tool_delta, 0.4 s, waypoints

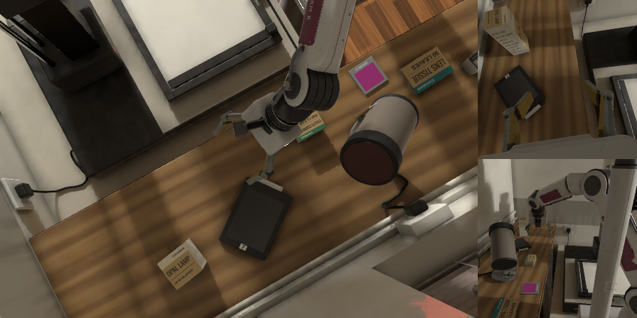R 4 919 105, -45 84 -31, -57 -1 82, 117. Camera 1975, 1 99 10, 100 -1 0

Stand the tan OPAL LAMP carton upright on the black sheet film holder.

R610416533503532497500
